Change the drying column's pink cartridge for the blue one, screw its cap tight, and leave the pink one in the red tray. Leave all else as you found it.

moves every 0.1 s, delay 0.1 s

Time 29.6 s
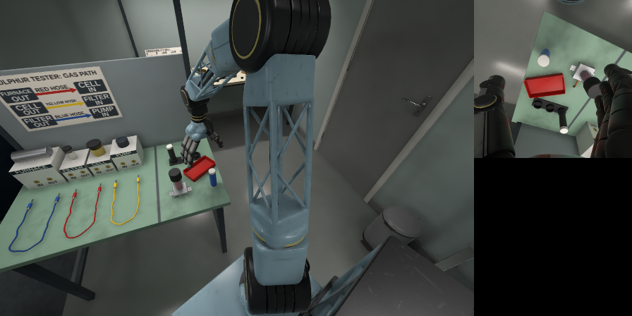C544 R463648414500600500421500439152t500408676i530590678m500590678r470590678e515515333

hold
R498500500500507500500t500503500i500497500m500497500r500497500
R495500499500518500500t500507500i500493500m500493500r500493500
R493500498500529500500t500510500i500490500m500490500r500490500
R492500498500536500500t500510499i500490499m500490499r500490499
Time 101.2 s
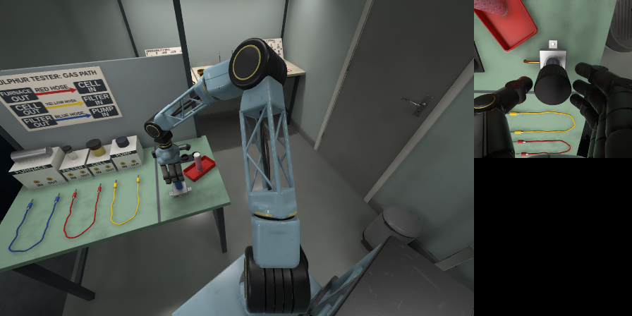C544 R424676408500600500545500411067t500454676i530543678m500544678r470543678e517546376

R499500499500471500500
R500500499500484500500
hold
hold
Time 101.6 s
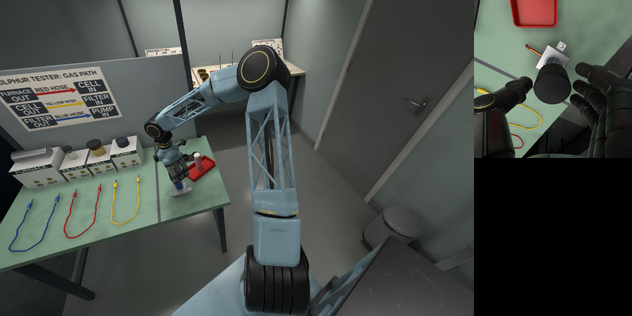C544 R424676408500600500574500433067t500454676i530543678m500544678r470543678e519549378

hold
R501500500500501500500t500503500i500496500m500497500r500496500
R501500500500502500500t500507500i500493500m500493500r500493500
R500500500500504500500t500510500i500490500m500490500r500490500
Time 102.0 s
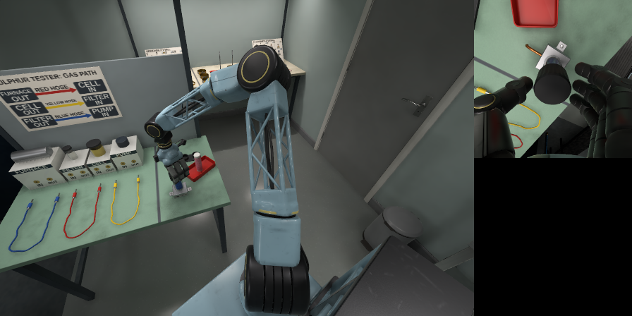C544 R424676408500600500573500432062t500456676i530540678m500541678r470540678e519548378

R500500500500506500500t500512500i500489500m500489500r500489500
R500500500500510500500t500499500i500488500m500489500r500488500
R500500500500515500500t500510498i500497499m500495499r500496499e497496497
R500500500500526500500t500522493i500494497m500489497r500494497e494493494
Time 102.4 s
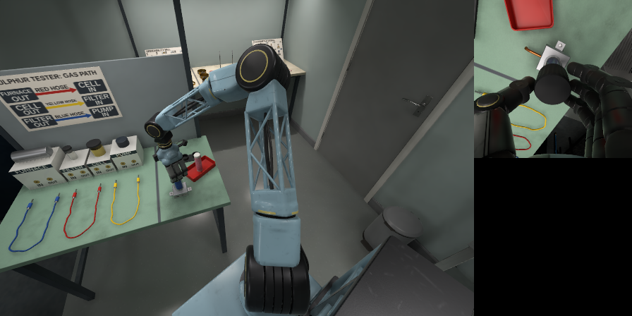C544 R424676408500600500562500422054t500459676i530528678m500536679r470528678e518547377

R500500501500536500500t500533489i500491496m500485496r500491496
R501500499500542500500t500530490m500483496
R501499498500546500500t500530489i500492498m500476494r500490497
R501499498500548500500t500530490r500491498
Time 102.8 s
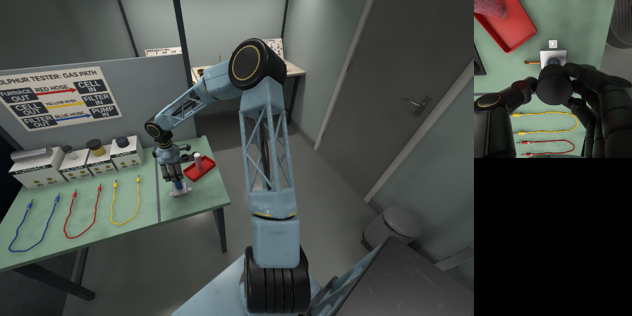C544 R424677409500600499507499400051t500464675i530523675m500539678r470524676e512542372

R501499498501548500500i500494499
R500499498501549500500
R500499498500549500500
R500499498500549500500e483490485
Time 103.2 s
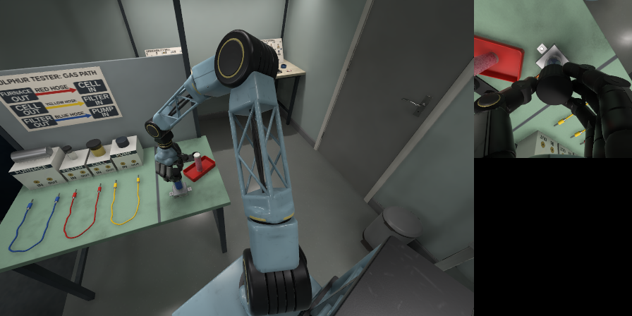C544 R424677409499600500439499421051t500464675i530523676m500539678r470524676e505536365

R499499499500549499500e483491485
R499499499500549499500e481491484
R499500499501549499500e481491484
R499500499501549500500
